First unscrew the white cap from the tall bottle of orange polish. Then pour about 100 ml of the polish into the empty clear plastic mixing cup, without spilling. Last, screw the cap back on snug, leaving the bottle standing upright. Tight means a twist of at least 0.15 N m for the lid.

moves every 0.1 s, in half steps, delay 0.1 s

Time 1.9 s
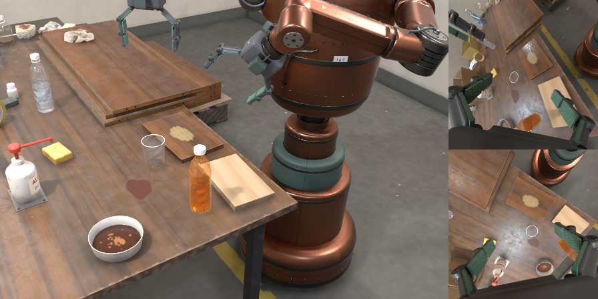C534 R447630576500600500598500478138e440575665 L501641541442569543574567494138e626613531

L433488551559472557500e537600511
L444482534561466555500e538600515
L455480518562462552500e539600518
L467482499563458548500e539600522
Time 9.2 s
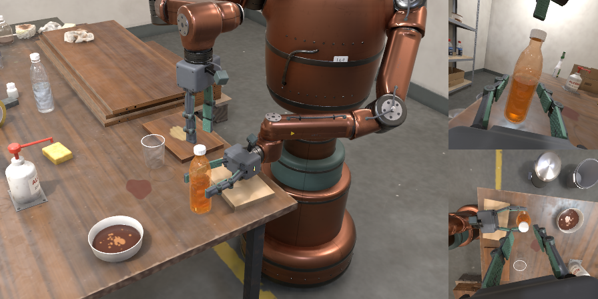C534 R486650498500600500442500419052e461601582 L486692497427500432432500573074e620673559

hold
L500500500
L500500500500500500493
hold
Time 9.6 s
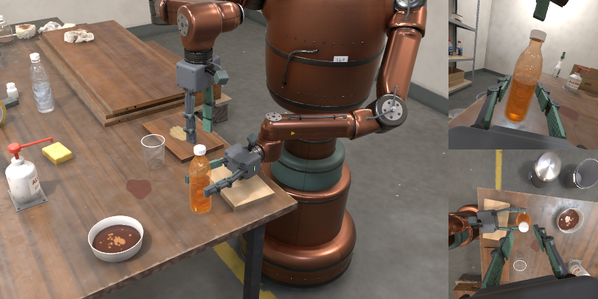C534 R486650498500600500442500419052e461601582 L486692497427500432432500573064e621673559

hold
R502498500
L500498500500500500494
hold
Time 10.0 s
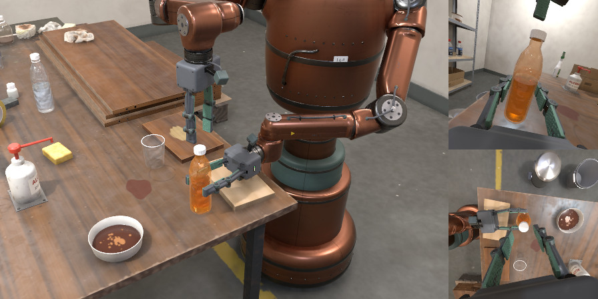C534 R486650498500600500442500419052e461601582 L486692497427500432432500573057e621673559

hold
hold
hold
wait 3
L500498502
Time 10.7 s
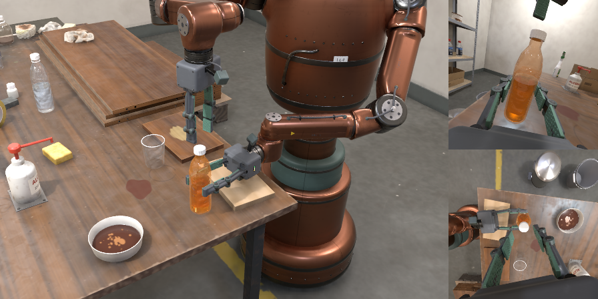C534 R486650497500600500442500419052e461601582 L486692497427500432432500573055e621673558

hold
hold
R500502502
R500506502500502500497
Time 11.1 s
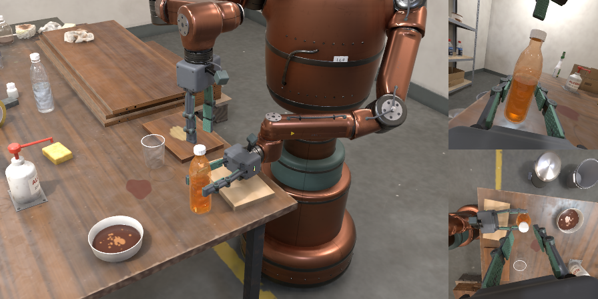C534 R486650497500600500442500419052e461601582 L486692497427500432432500573055e621673559

R500512502
R500518500500504500500
R502524500500506500500
R502528500500506500500
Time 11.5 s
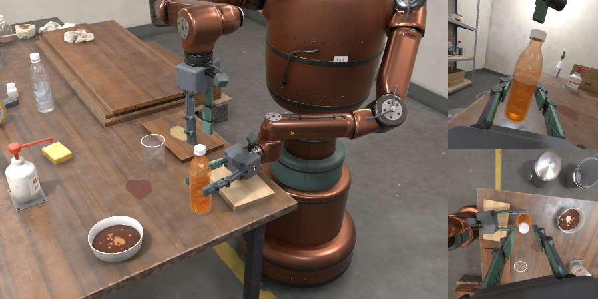C534 R486652497500600500441500419049e461602582 L486692497427500432432500573055e621673559

R500530500500508500500
R500532500500508500496
R500532500500508500500
R502532500500506500497
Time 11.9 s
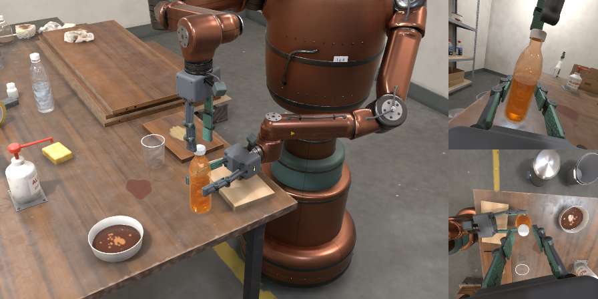C534 R486657497500600500437500422045e460605582 L486692497427500432432500573055e621673559

R502528500500506500500
R500524500500506500500
R500518500
R500512500500504500500
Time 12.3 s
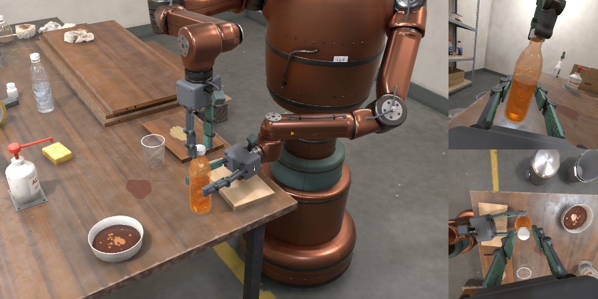C534 R486662497500600500435500424045e460607582 L486692497427500432432500573055e621673559

hold
hold
hold
R500500500500500500491
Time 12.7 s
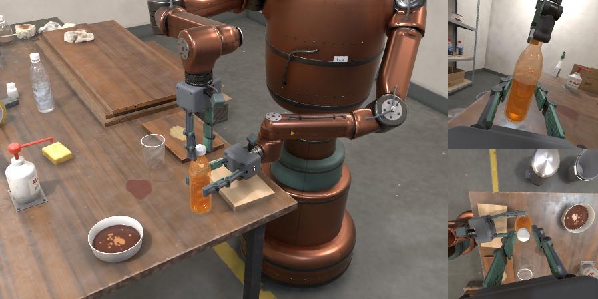C534 R486663497500600500434500425045e460608582 L486692497427500432432500573055e621673559

hold
hold
hold
R502498502500500500493
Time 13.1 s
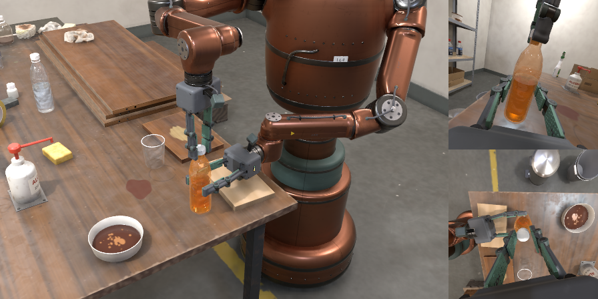C534 R486663497500600500434500425036e460608582 L486692497427500432432500573055e621673559

Re498492502
hold
hold
hold
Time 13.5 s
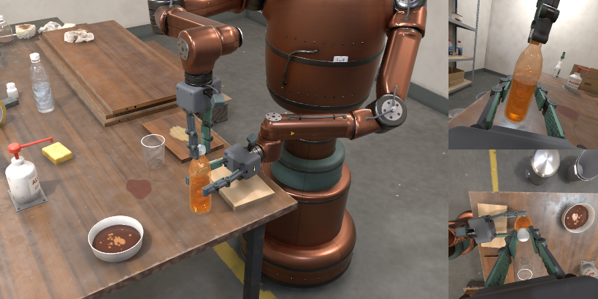C534 R486663497500600500434500425029e460607582 L486692497427500432432500573055e621673559

hold
R500498500500500500490
hold
hold
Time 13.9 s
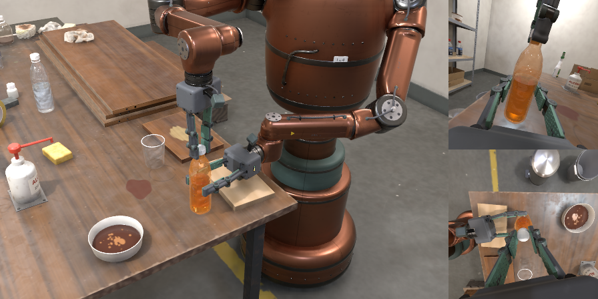C534 R486663497500600500434500425029e460607582 L486692497427500432432500573055e621673559

L502498500
hold
hold
hold
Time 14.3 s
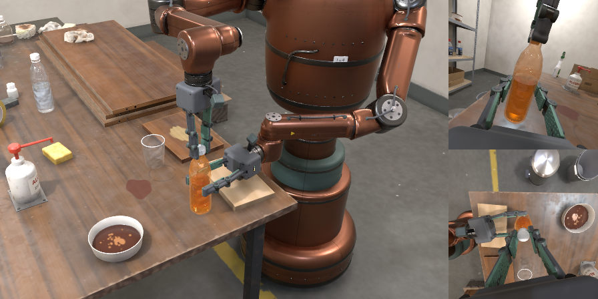C534 R486663497501600500434501425028e460607582 L486692497427500432432500573055e621673558

hold
hold
hold
R500498502
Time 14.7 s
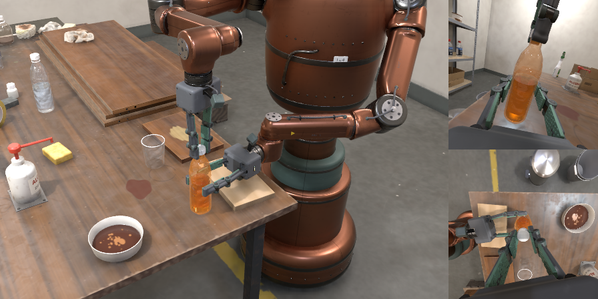C534 R486663497501600500434501425028e460607582 L486692497427500432432500573055e621673558

hold
hold
R500498502500496502500 L500498502500500500490
R500498502500492502500
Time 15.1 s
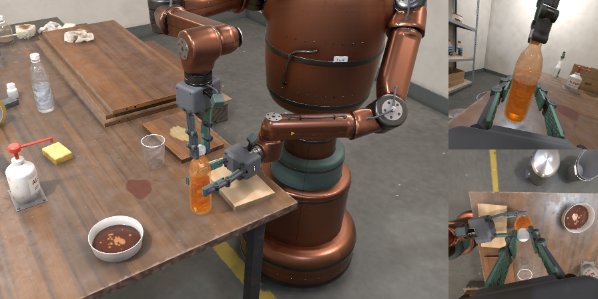C534 R486663497501600500434500425028e460607582 L486692497427500432432501573055e621673558

R500498502500484502500
R500498502500474500500
R502498502500462500500
R502498502500450500500
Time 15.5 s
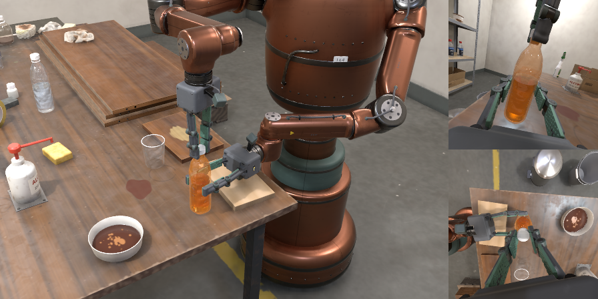C534 R486663497500600500440500420028e460607582 L486692497427500431431500573054e620673559

R502498502500438500500
R502498502500428500500
R500498502500418500500
R500498502500410500500
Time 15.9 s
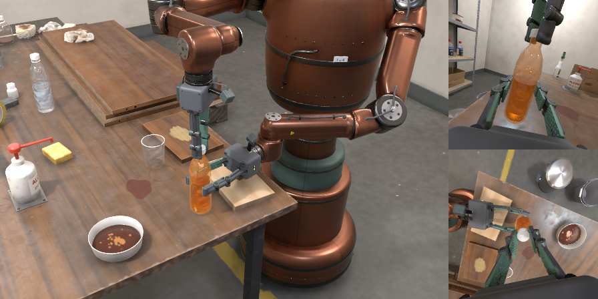C534 R486663497500600500470500405028e460607582 L486692497427500432432500573054e620673559

R500498500498402500500e500494498
R502498500498396500500
R500496500500394500500
R500496500500392500500
